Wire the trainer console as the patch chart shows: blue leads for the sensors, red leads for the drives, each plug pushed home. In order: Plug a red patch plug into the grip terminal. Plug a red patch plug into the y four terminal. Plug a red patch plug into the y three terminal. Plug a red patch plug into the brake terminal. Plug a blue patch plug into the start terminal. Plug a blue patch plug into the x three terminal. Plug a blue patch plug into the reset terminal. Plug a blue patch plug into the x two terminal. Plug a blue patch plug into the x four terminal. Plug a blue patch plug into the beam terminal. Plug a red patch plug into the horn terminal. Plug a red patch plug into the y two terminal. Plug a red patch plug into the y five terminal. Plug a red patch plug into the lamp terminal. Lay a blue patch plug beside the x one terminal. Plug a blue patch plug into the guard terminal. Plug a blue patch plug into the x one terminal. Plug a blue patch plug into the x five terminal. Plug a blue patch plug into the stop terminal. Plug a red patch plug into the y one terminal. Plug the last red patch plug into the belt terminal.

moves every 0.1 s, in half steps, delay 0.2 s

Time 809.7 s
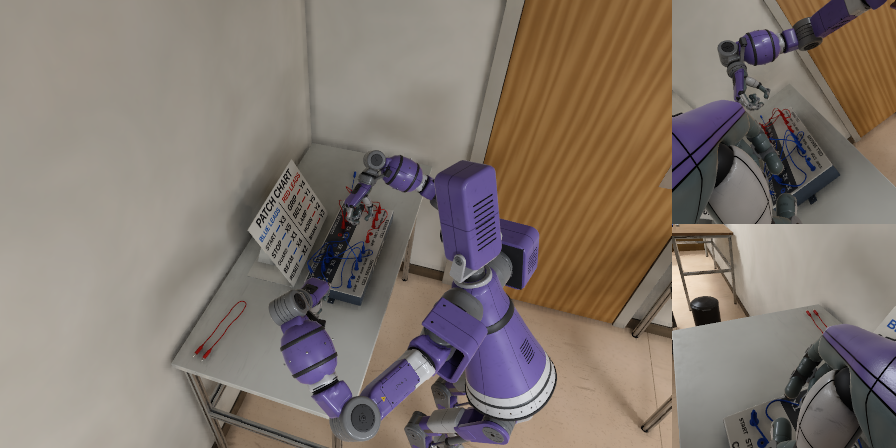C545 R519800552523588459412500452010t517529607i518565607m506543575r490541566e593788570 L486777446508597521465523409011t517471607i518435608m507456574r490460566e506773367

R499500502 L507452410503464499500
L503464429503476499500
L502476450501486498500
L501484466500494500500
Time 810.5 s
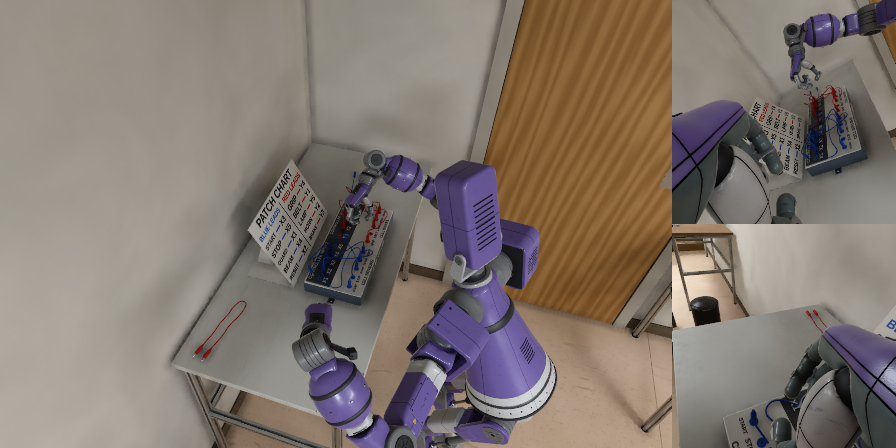C545 R519800552523588459412500452010t517529607i518565607m506543575r490541566e594788570 L489763420501596527499527404011t517471607i518435608m507456574r490460566e524776353

B505502500
B518508501
B533514502
B545520502
B550522502
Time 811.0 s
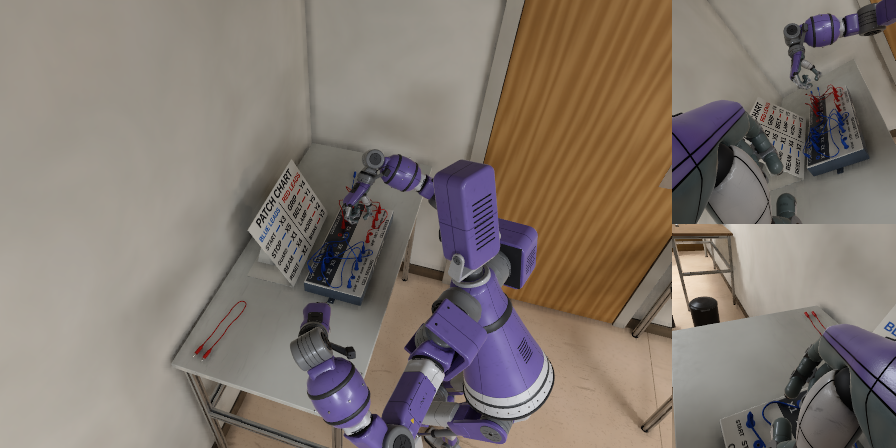C545 R516799553522589459413500452010t517529607i518565607m506543575r490541566e591788570 L486763421500596527499527404011t517471607i518435608m507456574r490460566e522776354

B549521502
B541517503
B525511502
B510505501
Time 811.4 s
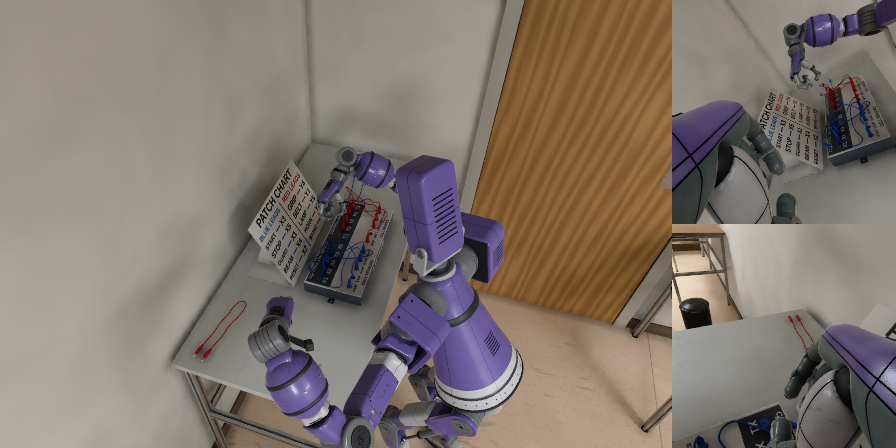C545 R493800558523588459413500451010t517529607i518565607m506543575r490541566e570788575 L463764426501596527499527404011t517471607i518435608m507456574r490460566e502776359

hold
hold
hold
hold
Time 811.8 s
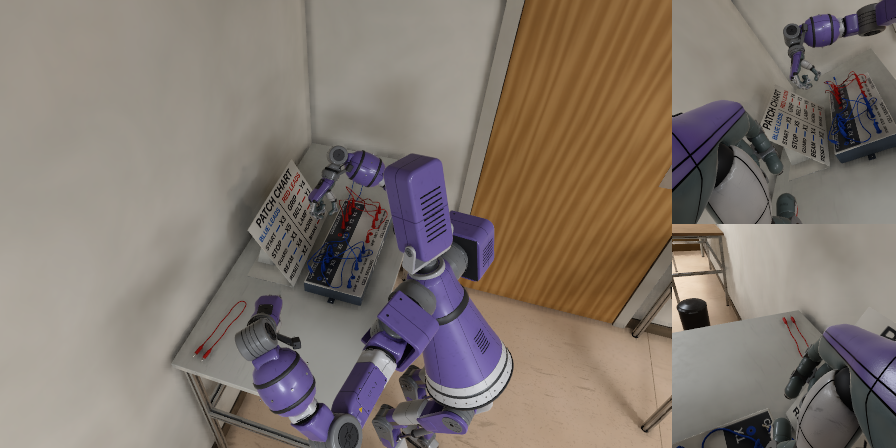C545 R489800558523588459413500451010t517529607i518565607m506543575r490541566e562788577 L459763426500596527500527404011t517471607i518435608m507456574r490460566e495776360

hold
hold
hold
hold
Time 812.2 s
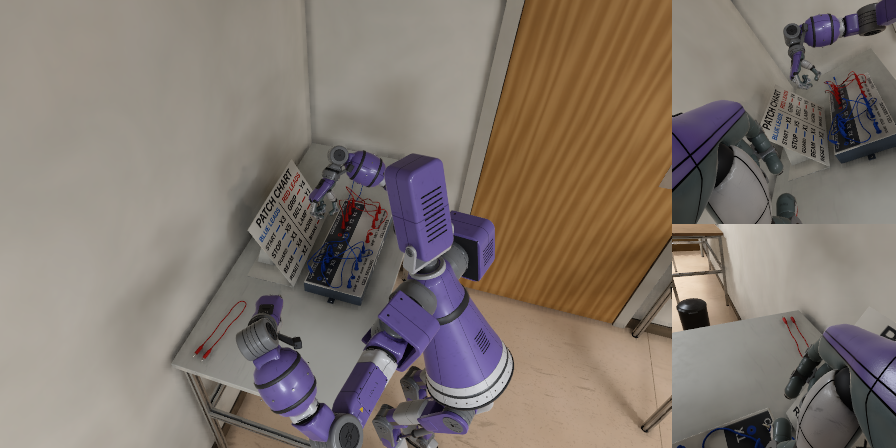C545 R488800559523588459413500451010t517529607i518565607m506543575r490541566e563788577 L459763427500596527500527404011t517471607i518435608m507456574r490460566e496776360

hold
R486522497
R470546494
R451578490
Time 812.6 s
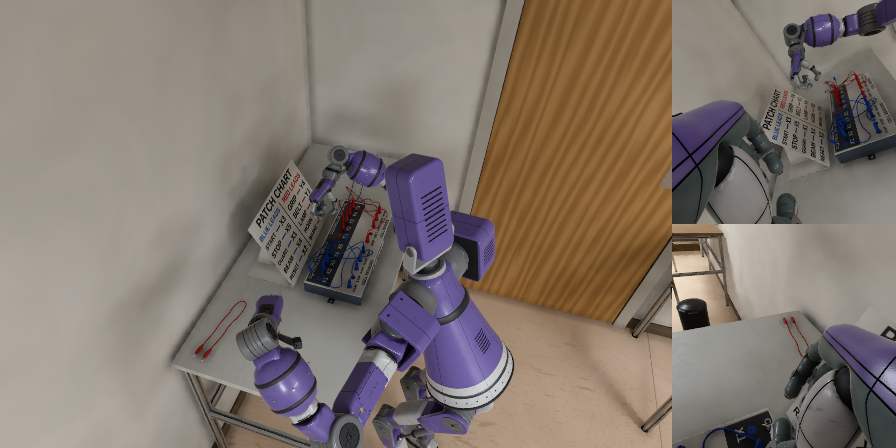C545 R488800559523588459413500451010t517529607i518565607m506543575r490541566e562788577 L459763427500596527500527404011t517471607i518435608m507456574r490460566e496776360

R437598487
R431610485
R433608486
R443594487
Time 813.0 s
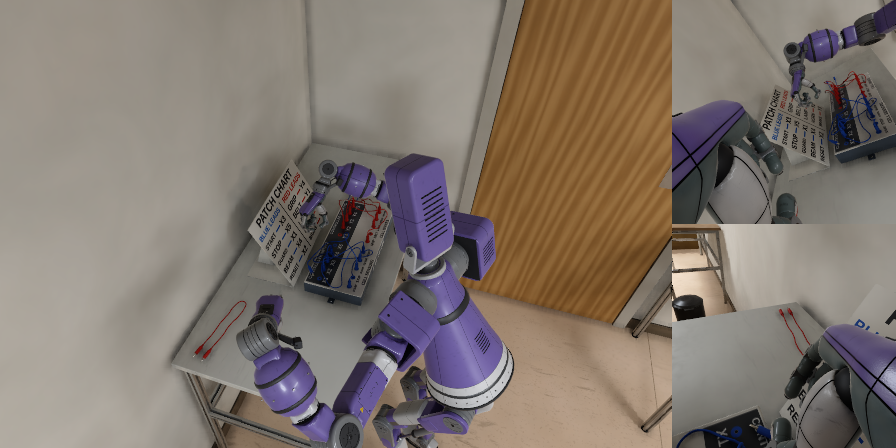C545 R478817556523588459413500451010t517529607i518565607m506543575r490541566e556793573 L459763427500596527500527404011t517471607i518435608m507456574r490460566e496776360

R452578492
R471554499
R487540500
R497522501
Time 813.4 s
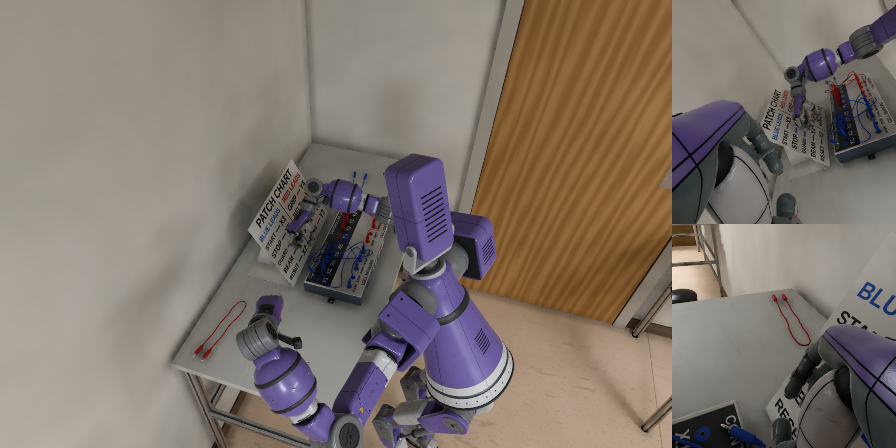C545 R467835554524588459413500450010t517529607i518565607m506543575r490541566e545798564 L459763427500596527500527404011t517471607i518435608m507456574r490460566e495776360

R500508500502500501500
hold
R500498500
hold
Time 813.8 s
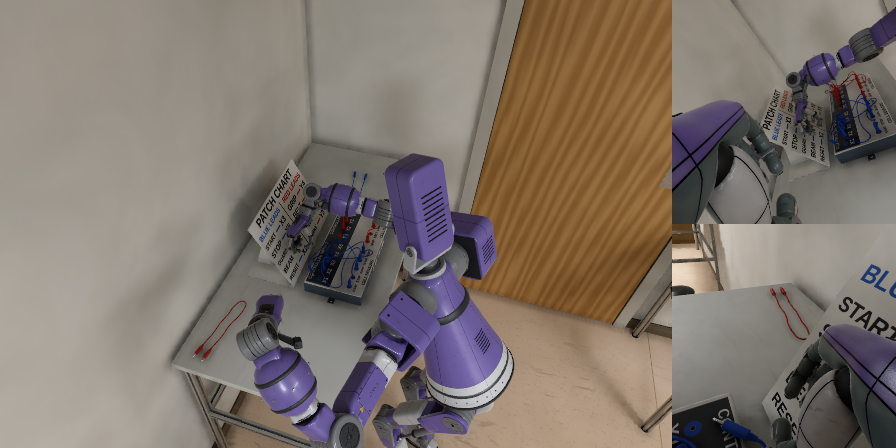C545 R466839554523588460413500451010t517529607i518565607m506543575r490541566e543799562 L459763427500596527500527404011t517471607i518435608m507456574r490460566e496776360

hold
hold
R500498500
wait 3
R508502488500502500500
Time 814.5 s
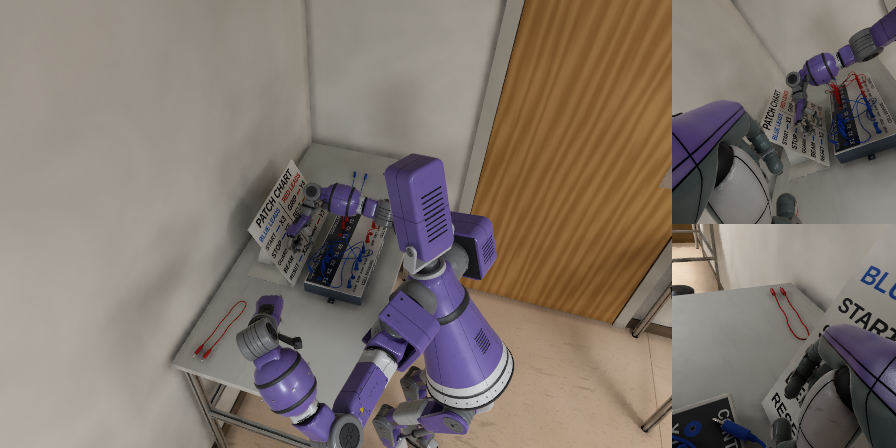C545 R466838554523589460413500451010t517529607i518565607m506543575r490541566e543799562 L459763427500596527500527404011t517471607i518435608m507456574r490460566e496776360

R517506474500506500500e541522522
R524514466498508499500e550530526
R525522464498510499500
R520538473498510499500
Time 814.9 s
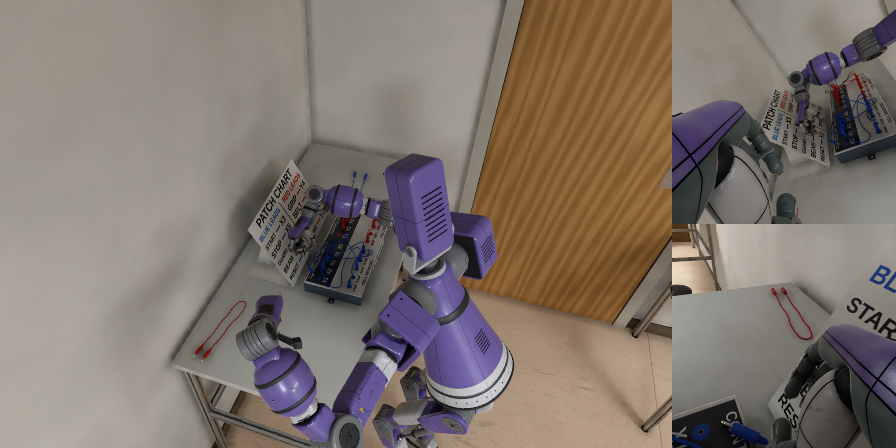C545 R468839551522589460412500453010t517529607i518565607m506543575r490541566e547801564 L459763427500596527500527404011t517471607i518435608m507456574r490460566e496776360

R511544485497508501500
R506550494498506499500
R503546499498506499500
R501536498
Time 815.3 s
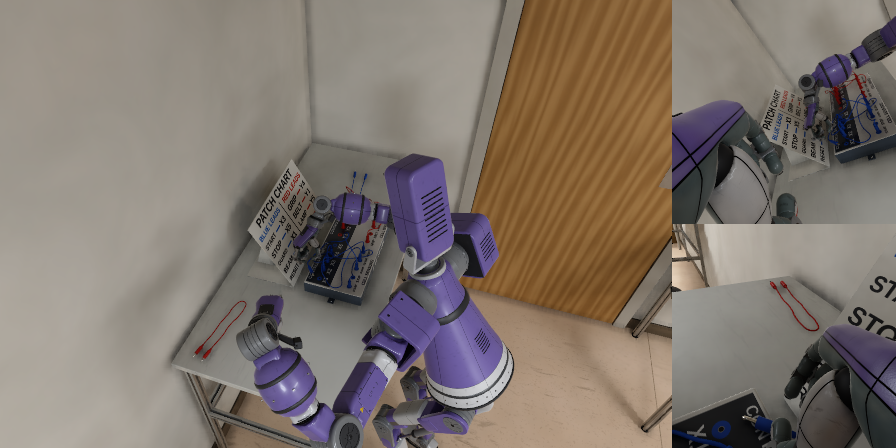C545 R472847546520588457409500458010t517529607i518565607m506543575r490541566e555808567 L459763427500596527500527404011t517471607i518435608m507456574r490460566e496776360

R501528498
R500518500
R500514500
hold
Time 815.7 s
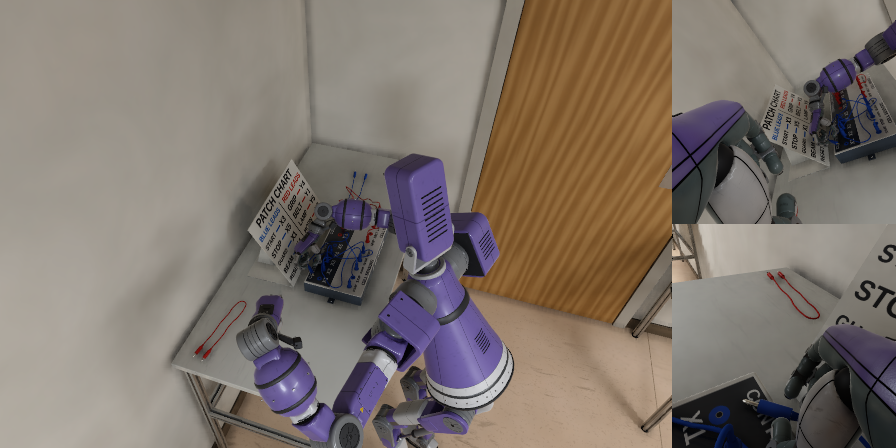C545 R472854546519588456408500460010t517529607i518565607m506543575r490541566e556812566 L459763427500596527500527404011t517471607i518435608m507456574r490460566e496776360

hold
hold
hold
hold
hold
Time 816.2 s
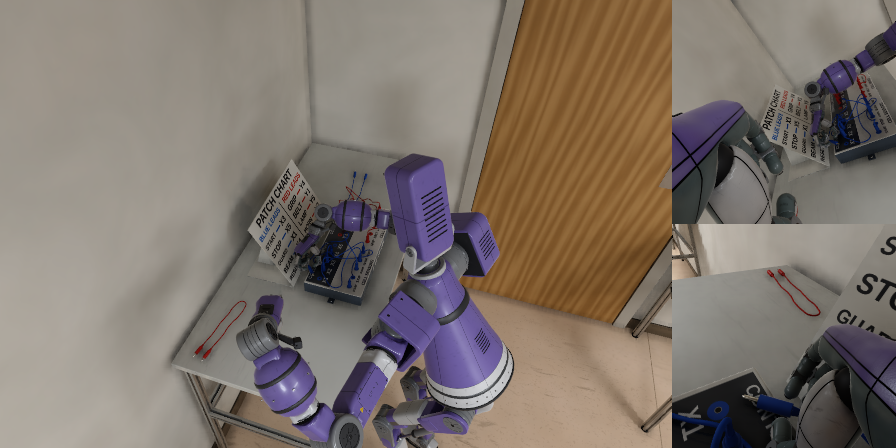C545 R472855546519588456408500460010t517529607i518565607m506543575r490541566e556812565 L459763427500596527500527404011t517471607i518435608m507456574r490460566e495776360

Rt500504500i500497501
Rt500505500i500496501
Ri500495500
Rt500503500i501494500
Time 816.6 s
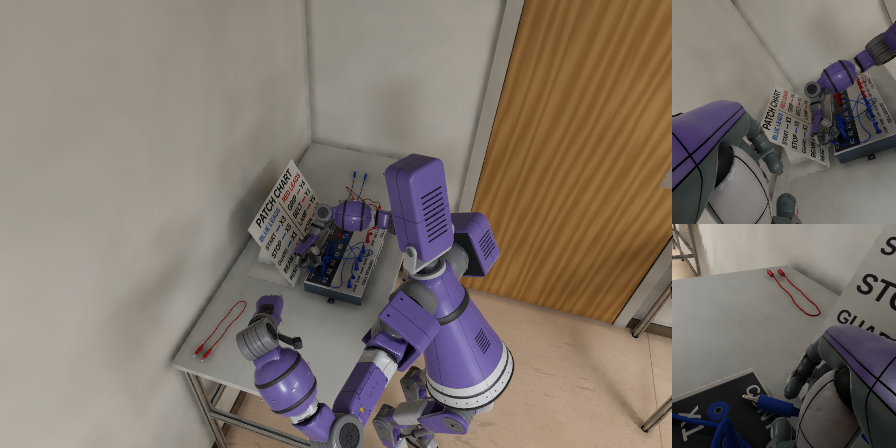C545 R472855546519588456408500460009t517529607i518564608m506543575r490541566e556812565 L459763427500596527500527404011t517471607i518435608m507456574r490460566e495776360

Ri501494500
Rt500502500i501495500
Rt500498499i500499499
Rt501503498i501495498m500500499
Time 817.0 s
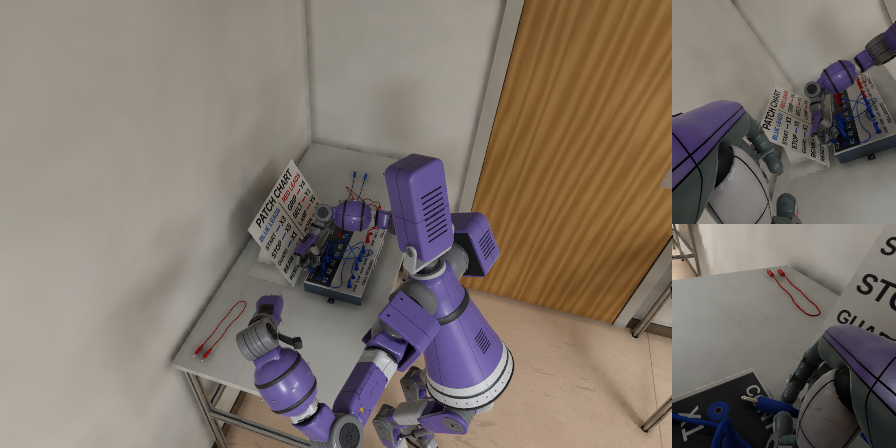C545 R472855546519588456408500460001t517534607i519558609m506543575r490541566e556812565 L459763427500596527500527404011t517471607i518435608m507456574r490460566e496776360

Rt501507496i501492496m500500497r500500497
Rt501509496i502491495
Rt501509496i502491495m500500497r500500497
Rt500508497i501492496m500500497r500500497
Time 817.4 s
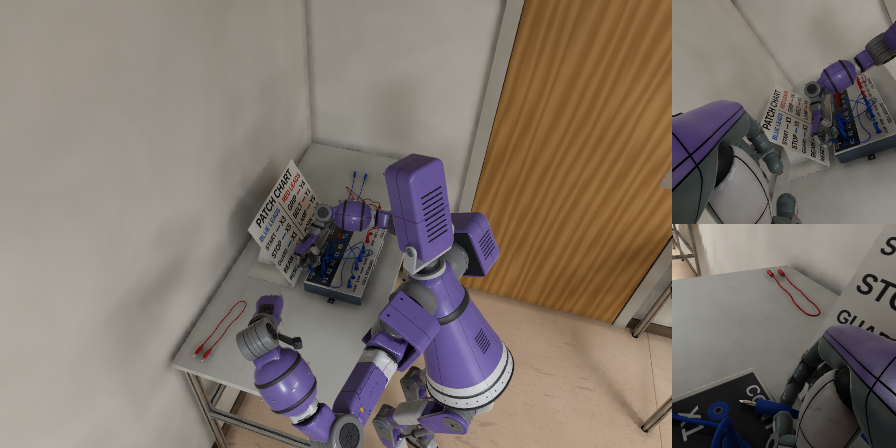C545 R472855546519588456408500460001t518534606i519556608m506543573r490541565e556812565 L459763427500596527500527404011t517471607i518435608m507456574r490460566e496776360

Rt500505498i499494497m500500497
Rt500504498i499495497m500500497r500500497
Rm500500497r500501497
Rm500500497
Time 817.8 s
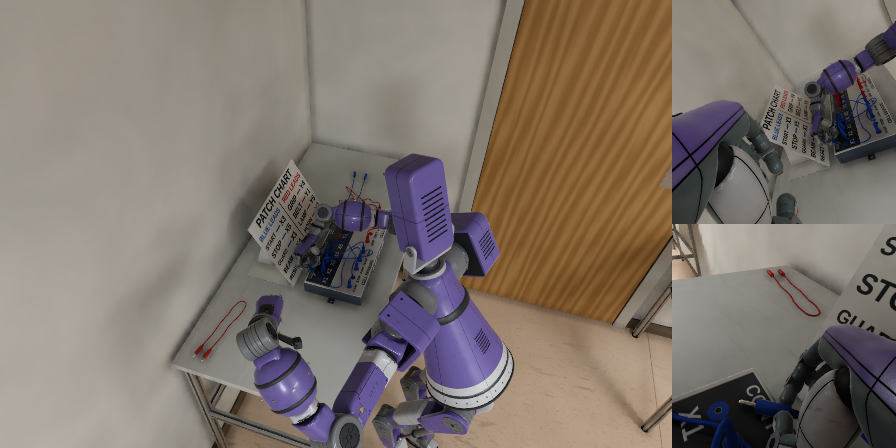C545 R472855546519588456408500460000t518534607i519555609m506543569r490541560e556812565 L459763427500596527500527404011t517471607i518435608m507456574r490460566e496776360

Rm500500497
hold
hold
hold
hold
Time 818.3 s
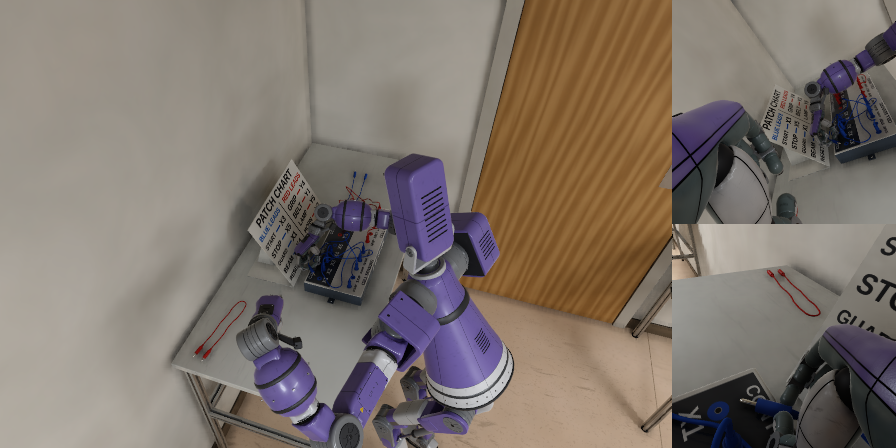C545 R472855546519588456408500460000t518534606i519555608m506543565r490542558e556812565 L459763427500596527500527404011t517471607i518435608m507456574r490460566e496776360

R500502500
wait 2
Rm500501500r500501500
Rt500502499i500499499m500500502r500500502
Rt500498501i500505499m500500507r500499505
Rt500496501i499508499m500500506r500499506
Rt500495501i499508500m500500504r500499506
Rt500497499m500500502
Rt500499499m500500502
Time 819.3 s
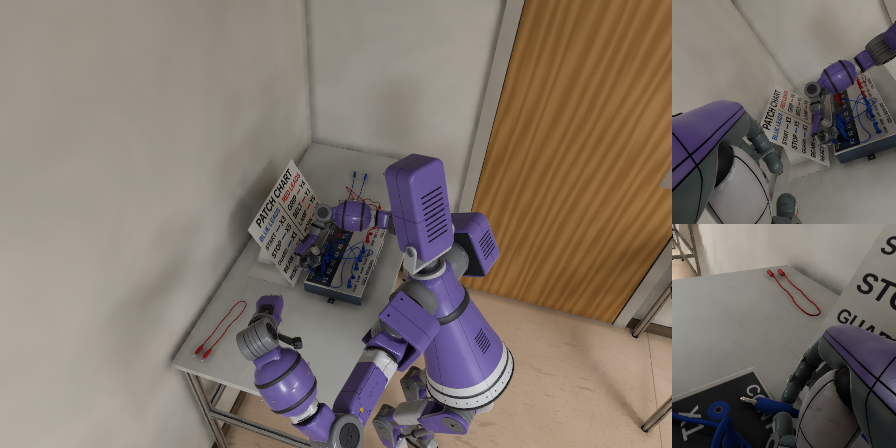C545 R472855546519588456408500460004t518532607i518560607m506543570r490541562e556812565 L459763427500596527500527404011t517471607i518435608m507456574r490460566e496776360

Rm500500503
R501500498
R501500496i500499500
R502502494
R501504496
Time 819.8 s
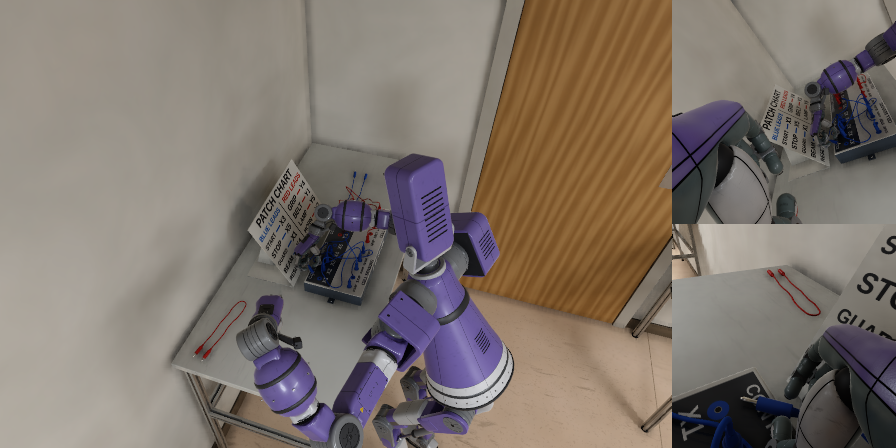C545 R472855546519588456408500460009t518530606i518565608m506543574r490540566e556813565 L459763427500596527500527404011t517471607i518435608m507456574r490460566e496776360

hold
hold
Rt500505500i501495500
hold
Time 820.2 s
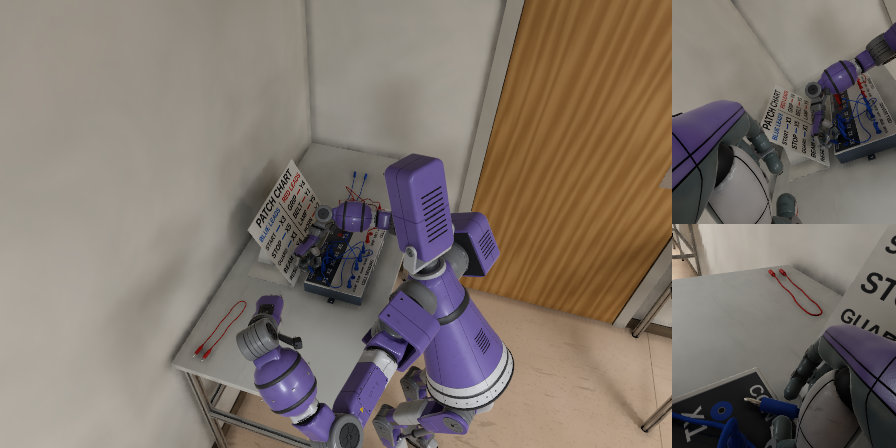C545 R472855545519588456408500460009t518530606i518564608m506543574r490540566e556813565 L459763427500596527500527404011t517471607i518435608m507456574r490460566e496776360

Ri501495500
R500502500i500495500
Ri500495500
Rt499498500i500499499
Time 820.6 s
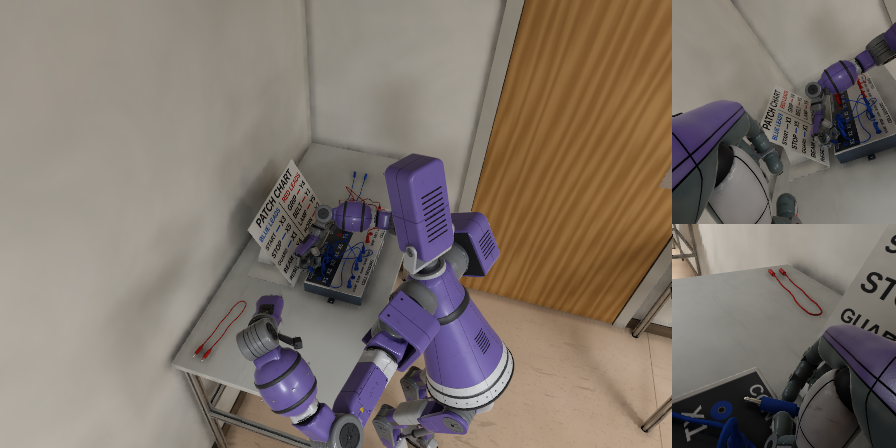C545 R472855545519588456408500460003t518533606i519559608m506543574r490540566e556813565 L459763427500596527500527404011t517471607i518435608m507456574r490460566e496776360

Rt500503498i501495497m500500499r500500499
Rt500507497i502492496m500500497r500500497
Rt500509497i501491496
Ri501492496m500500497r500500497
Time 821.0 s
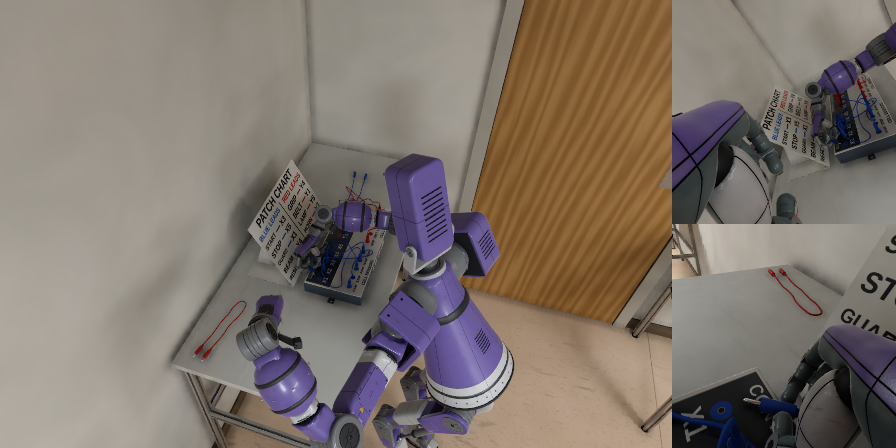C545 R472855545519588456408500460002t518533606i519557608m507543574r490540566e556813565 L459763427500596527500527404011t517471607i518435608m507456574r490460566e496776360

Rt500509496m500500497r500500497
Rm500500497
Ri502492496m500500497r500500497
hold
